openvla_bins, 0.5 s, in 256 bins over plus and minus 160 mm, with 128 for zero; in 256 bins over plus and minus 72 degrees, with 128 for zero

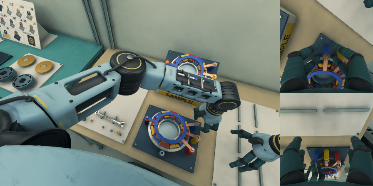R 380 219 506, -23 45 86, -38 77 -51, 112, tips 19 -66 132, 19 66 131, -19 66 131, -19 -66 131. L 278 129 579, 8 54 84, 19 82 -55, 32, tips 18 24 131, 19 -24 131, -19 -24 131, -19 24 131. Base. Camera 1530, 0 -55 -83

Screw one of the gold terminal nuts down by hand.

128 128 128 128 128 128 255 128 128 128 128 128 128 128 128 128 128 128 128 126 126 132 128 112 104 74 128 128 128 128 128 128 128 128 128 128 128 128 128 128 128
